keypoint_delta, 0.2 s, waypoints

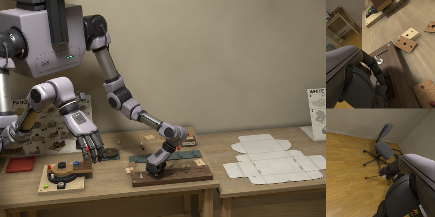R -254 637 1182, 0 100 0, 76 0 -65, 96, tips 15 -12 123, 26 105 124, 5 106 125, -16 106 122, -40 102 103. L -57 1010 1634, 0 100 0, 95 0 31, 0, tips 15 -38 108, 21 -53 110, 5 -44 63, -12 -43 56, -28 -40 51. Base. Camera 1879, -1 38 92, 100 2 0

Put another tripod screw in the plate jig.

R500500500 L499503500504500501495500498t503494498i499507496m500500500r500500500l500500500 B500500500
